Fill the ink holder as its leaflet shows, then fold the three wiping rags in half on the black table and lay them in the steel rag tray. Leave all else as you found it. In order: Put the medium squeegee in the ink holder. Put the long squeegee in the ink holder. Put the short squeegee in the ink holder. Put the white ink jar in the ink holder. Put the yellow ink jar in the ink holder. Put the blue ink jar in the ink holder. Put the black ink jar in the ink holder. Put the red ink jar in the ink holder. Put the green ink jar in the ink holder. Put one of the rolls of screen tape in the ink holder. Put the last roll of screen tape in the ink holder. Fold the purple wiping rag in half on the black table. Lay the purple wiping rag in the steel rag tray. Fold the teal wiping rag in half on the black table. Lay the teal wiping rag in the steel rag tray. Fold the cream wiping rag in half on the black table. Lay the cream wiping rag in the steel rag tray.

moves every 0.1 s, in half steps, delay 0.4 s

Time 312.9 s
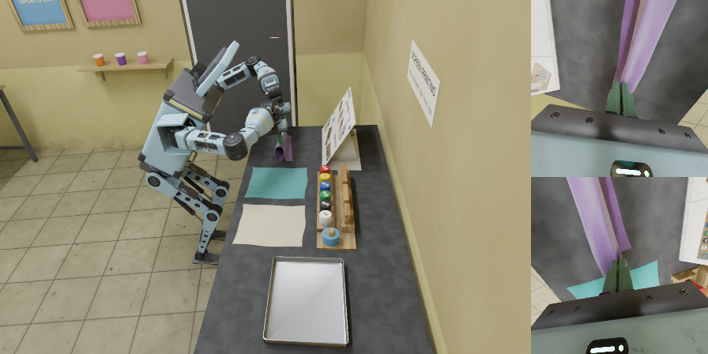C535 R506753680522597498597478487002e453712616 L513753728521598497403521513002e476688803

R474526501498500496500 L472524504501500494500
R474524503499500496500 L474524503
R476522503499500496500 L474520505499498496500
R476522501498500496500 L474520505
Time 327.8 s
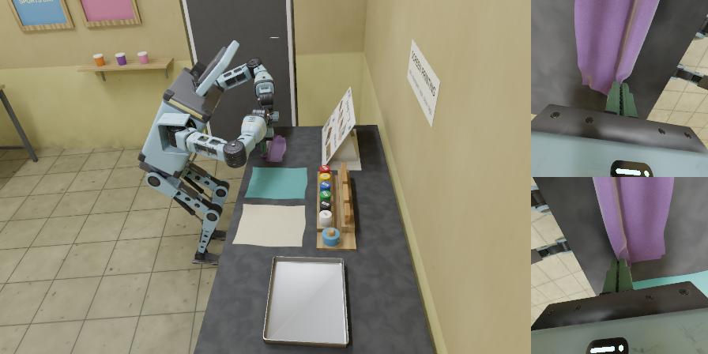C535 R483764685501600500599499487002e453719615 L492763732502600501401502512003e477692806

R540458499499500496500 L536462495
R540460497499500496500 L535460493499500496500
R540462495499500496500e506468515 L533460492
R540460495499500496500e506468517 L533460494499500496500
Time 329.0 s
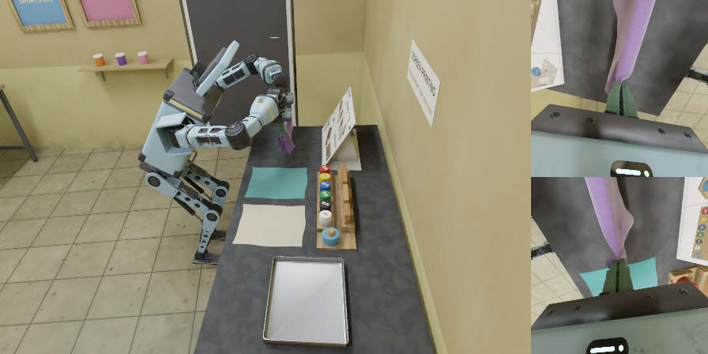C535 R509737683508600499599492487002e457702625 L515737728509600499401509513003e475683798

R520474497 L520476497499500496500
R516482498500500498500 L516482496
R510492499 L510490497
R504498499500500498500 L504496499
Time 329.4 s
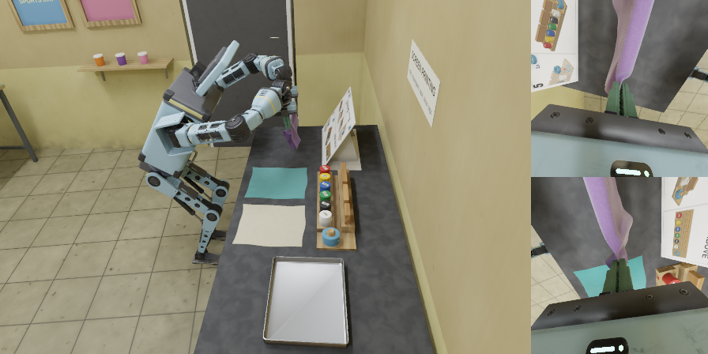C535 R515730682511599499599489487002e458696630 L521729728511599500401511513003e475680794

hold
hold
hold
hold
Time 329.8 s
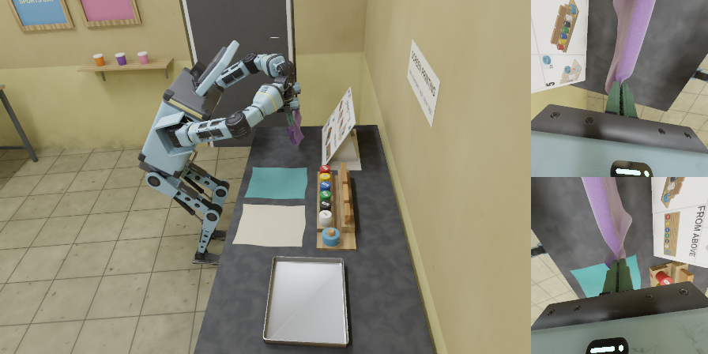C535 R519725681512599498598488487002e459694633 L525724727513599499402513513003e475679791

hold
hold
hold
hold
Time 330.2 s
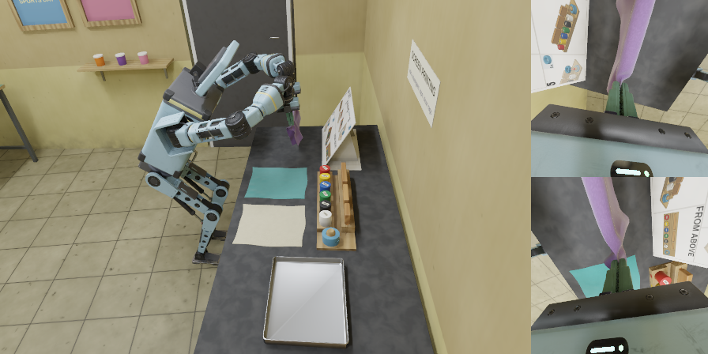C535 R520724681513599498598487487002e459694633 L525724727513599499402513513003e474679791

hold
hold
hold
hold
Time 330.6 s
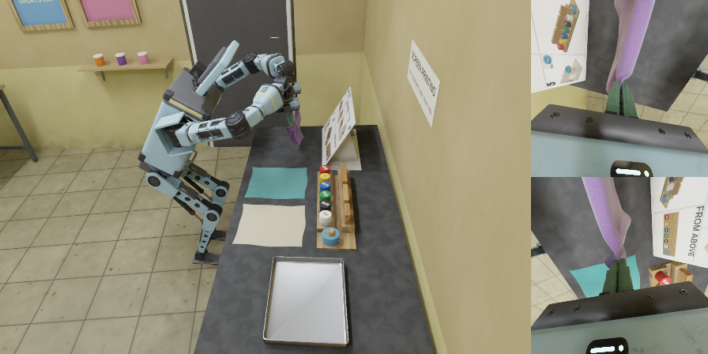C535 R520724681513599498598487487002e459694632 L525724727513599499402513513003e474679791

hold
hold
hold
hold
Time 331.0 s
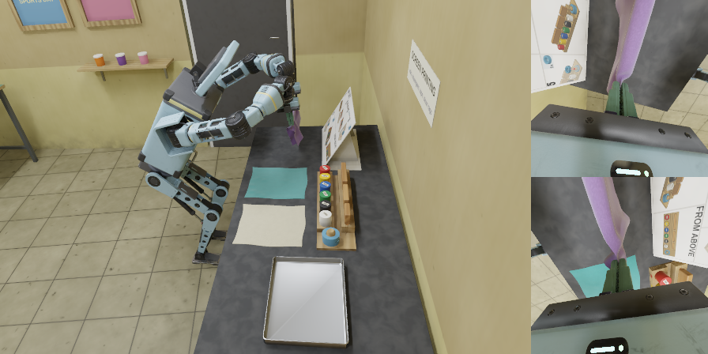C535 R520725681513599498598487487002e459694632 L525724727513599499402513513003e474679791

hold
hold
hold
hold
B500499500
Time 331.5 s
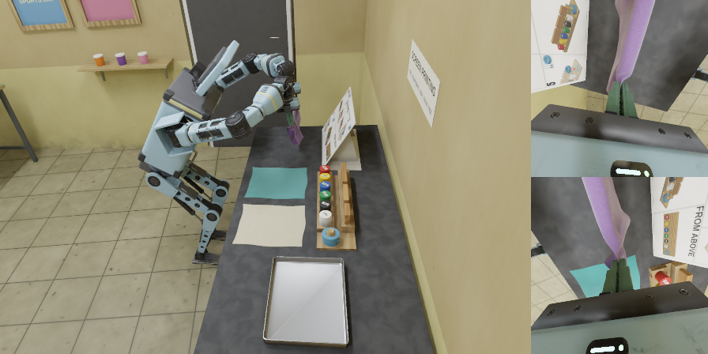C535 R520725681513599498598487487002e459694632 L525724727513599499402513513003e474679791

B500497500
L500500498 B501496500
B501494500
B501493500
B502491500
B502490500
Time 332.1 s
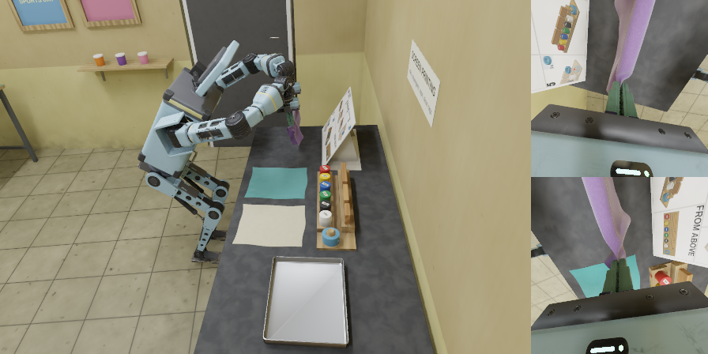C535 R519724681513599498598487487002e459694632 L525724726513599499402513513003e474679790

B502488500
B502487500
B502486500
B503484500
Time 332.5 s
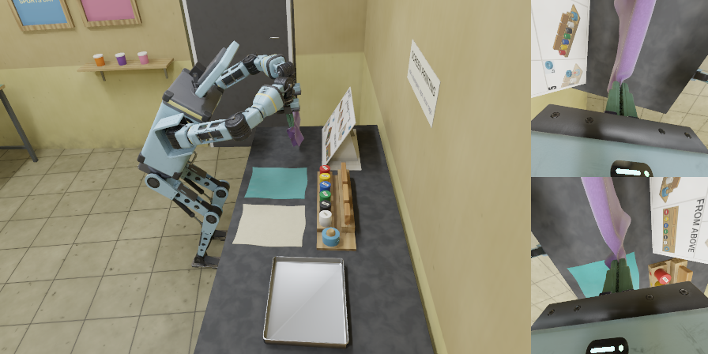C535 R520724677513599498598487487002e459694629 L525724723513599499402513513003e475679787

B503482500
B503481499
B503480499
B504479500
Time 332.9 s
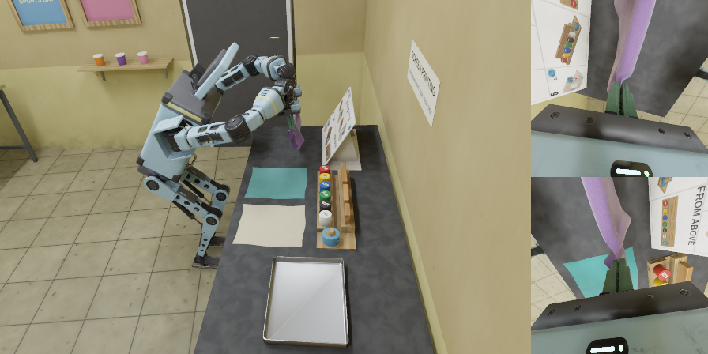C535 R520724671513599498598487487002e459694623 L526724717513599499402513513003e475679781

B504478500
B504476500
B504475500
B504474500
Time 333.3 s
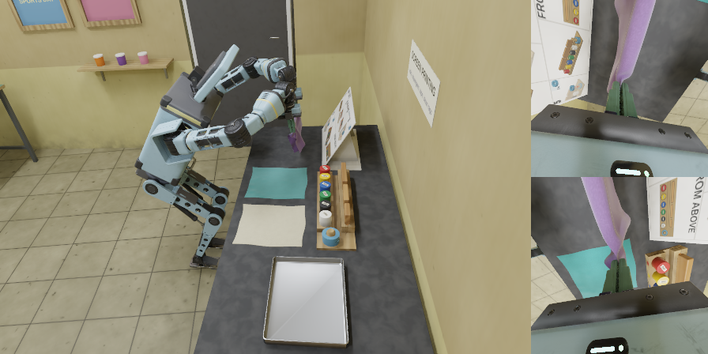C535 R520724662513599498598487487002e459694614 L526724708513599499402513513003e475679773

B505472500
B505471500
B505470499
B505470499
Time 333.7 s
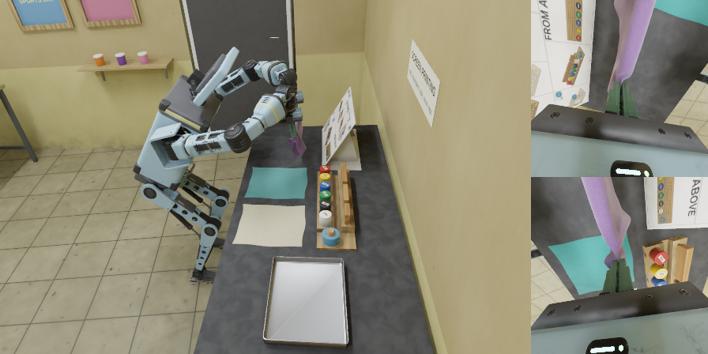C535 R520725651513599498598487487002e459694604 L526724697513599499402513513003e476679762

B505469500
B506468500
B506466500
B506465500
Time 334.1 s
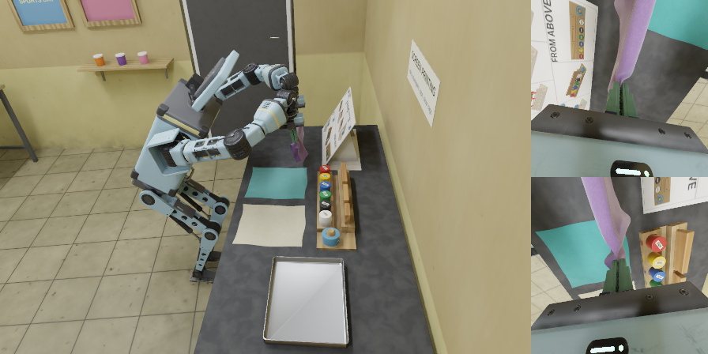C535 R521725638513599498598487487002e460694591 L527724683513599499402513513003e476679749

B506465500
B506465499
B506464499
B506463500
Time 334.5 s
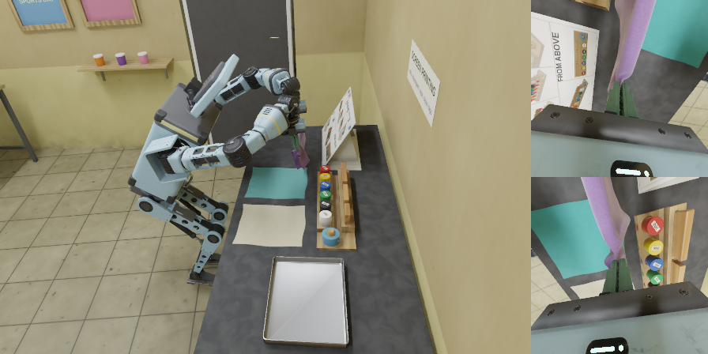C535 R522725623513599498598487487002e460694576 L527724668513599499402513513003e477679734

B506462500
B506461500
B506461500
B507461500
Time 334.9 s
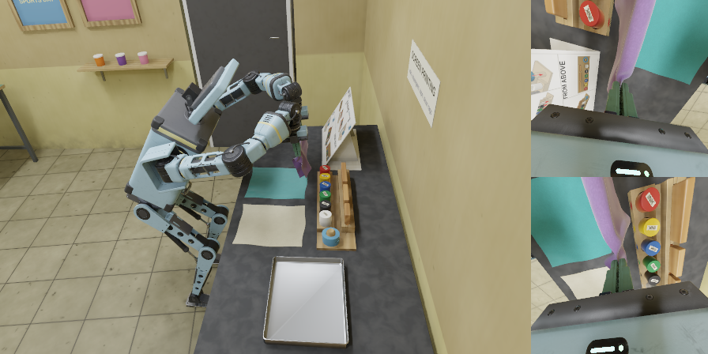C535 R522725607513599498598487487002e461694560 L528724652513599499402513513003e477679718

B507461499
B507460499
B507460500
B507460500
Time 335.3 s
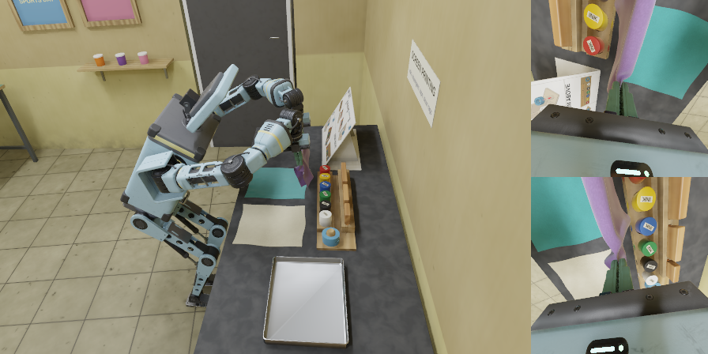C535 R522725591513599498598487487002e461694543 L528724637513599499402513513003e478679701

B506460500
B506459500
B507459499
B507460499
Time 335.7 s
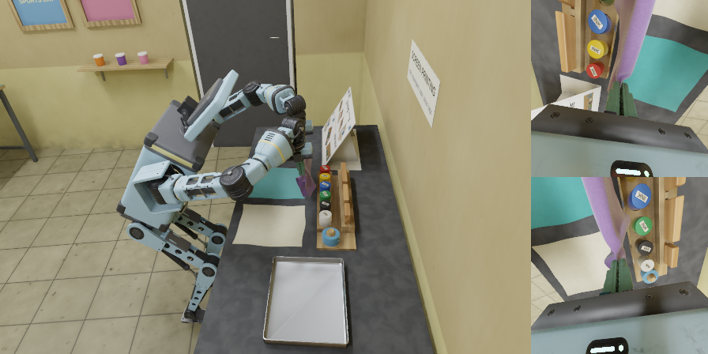C535 R523725571513599498598487486002e462694525 L529724616513599499402513513003e479679683

B507460500
B507460500
B507460500
B507460499
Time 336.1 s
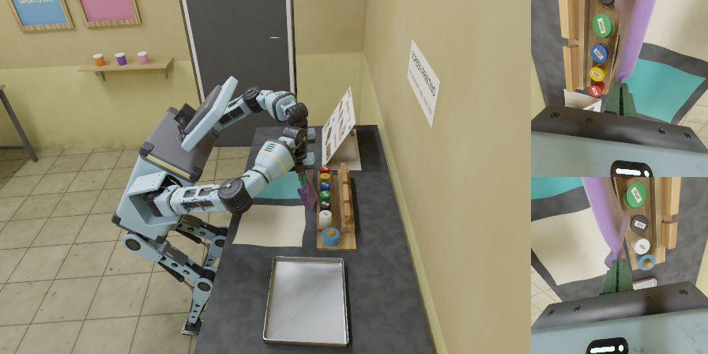C535 R523724552513599498598487486002e462694506 L529724598514599499402513514003e479679664

B506460499
B506461500
B507462500
B507462500
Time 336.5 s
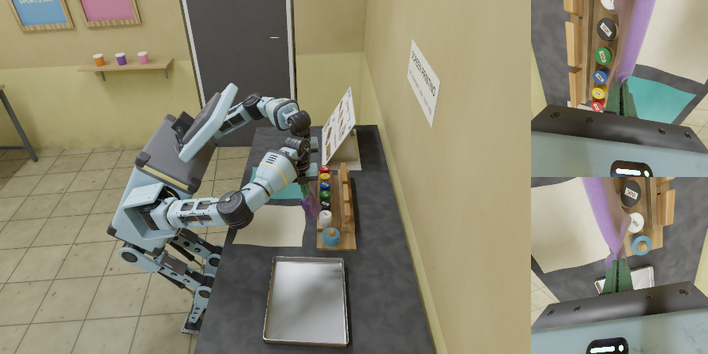C535 R524724536513599498598487486002e463694488 L530724582513599499402513514003e480679646

R502500500 B506462500
B506463500
B506464499
B506465499
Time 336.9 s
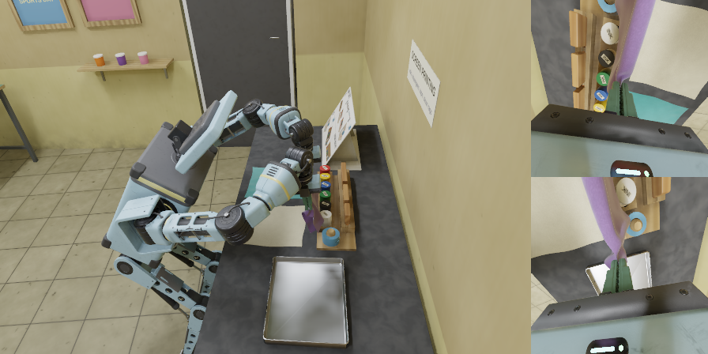C535 R524724516513599498598487486002e463694470 L530724562513599499402513514003e480679629

B506465500
B506466500
B505467500
B505468500
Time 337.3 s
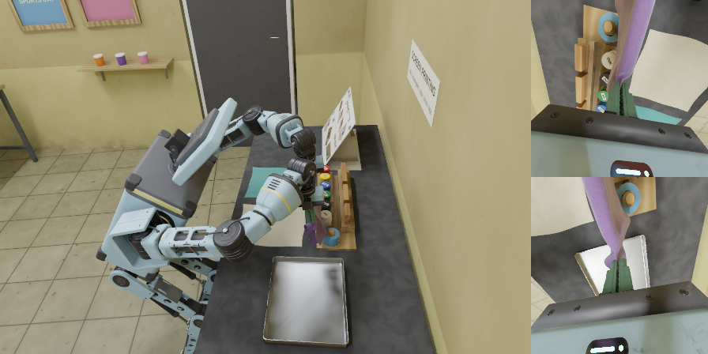C535 R525724500513599498598487486002e463694454 L531724545513599499402513514003e481679612

B505468500
B505469499
B505471499
B505472500
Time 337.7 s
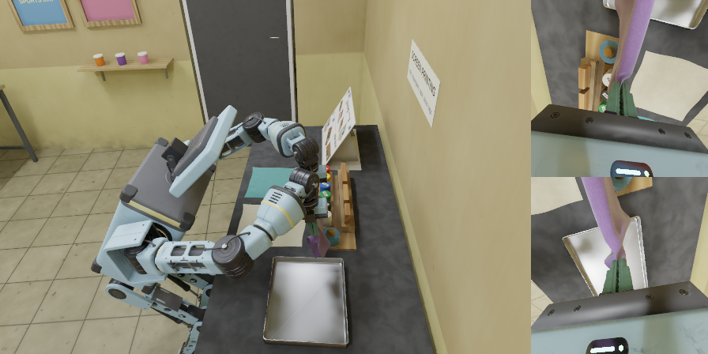C535 R525724484513599498598487486002e463694438 L531724530513599499402513514003e481679596

B505473500
B505474500
B504475500
B504476500
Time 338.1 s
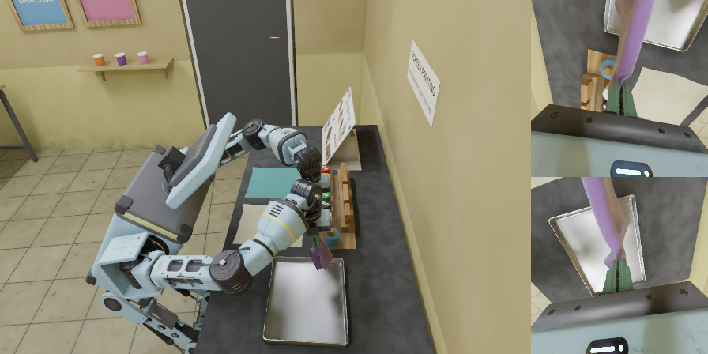C535 R525724470513599498598487486002e464694424 L532724516513599499402513514003e482679582

B504478500
B503479500
B503480500
B503482500
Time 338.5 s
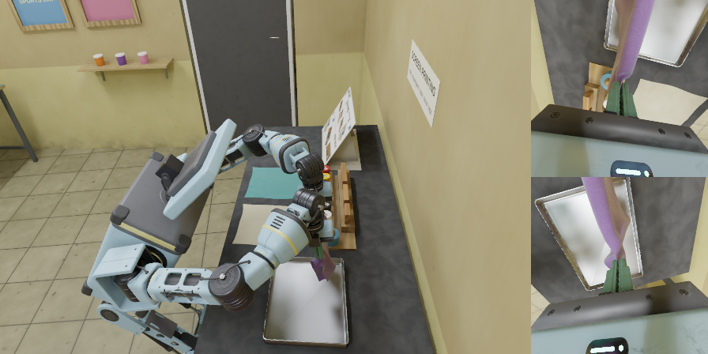C535 R526724460513599498598487486002e464694412 L532724506513599499402513514003e482679570

B503483499
B503484499
B503486500
B502487500
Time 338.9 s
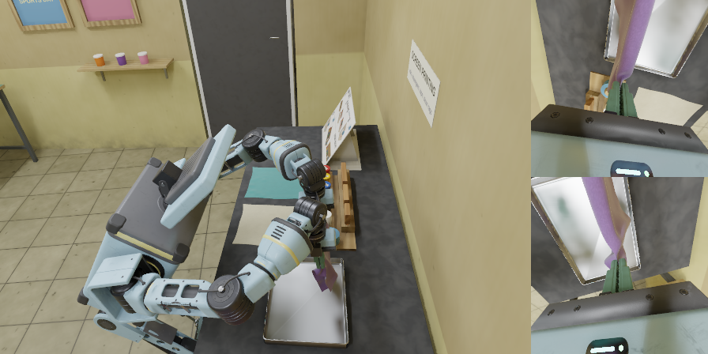C535 R526724451513599498598487486002e464694403 L532724496513599499402513514003e482679561

B501489500
B501490500
B502492500
B502493500
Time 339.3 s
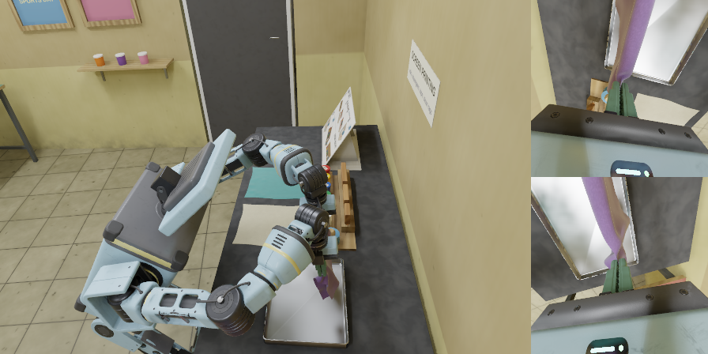C535 R526724442513599498598487486002e464694395 L532724488513599499402513514003e482679553

B501495500
B500496500
hold
hold
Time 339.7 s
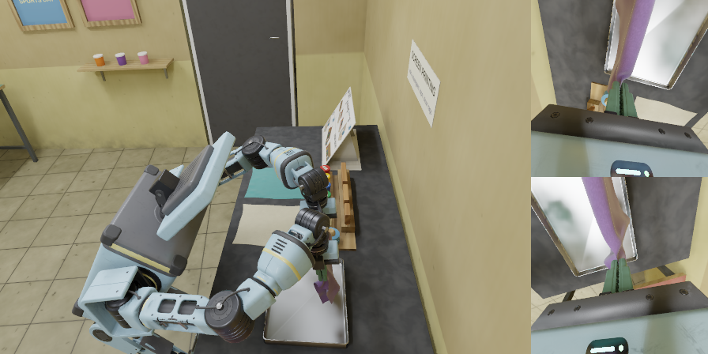C535 R526724438513599498598487486002e464694391 L532724484513599499402513514003e482679549

hold
hold
hold
hold
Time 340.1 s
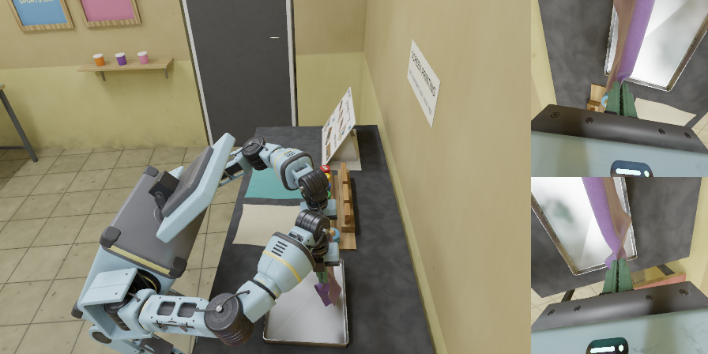C535 R526724437513599498598487486002e464694389 L532724482513599499402513514003e482679547

hold
hold
hold
hold
